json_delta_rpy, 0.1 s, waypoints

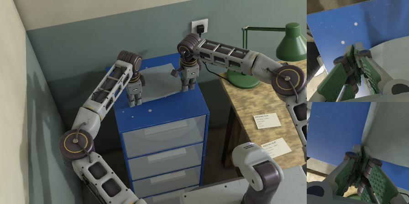R 707 -33 275, 0 1 -100, 100 10 1, 2. L 685 204 275, 0 1 -100, 100 10 0, 2. Camera -300 291 1466, 62 -10 -77, -23 -97 -5

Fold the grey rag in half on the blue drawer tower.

{"right": {"position": {"x": -32.8, "y": -0.1, "z": 46.2}, "rotation": {"roll": -0.3, "pitch": 0.0, "yaw": 0.1}, "grip": 0.00}, "left": {"position": {"x": -32.9, "y": 0.7, "z": 46.0}, "rotation": {"roll": -0.3, "pitch": 0.4, "yaw": -0.2}, "grip": 0.00}}
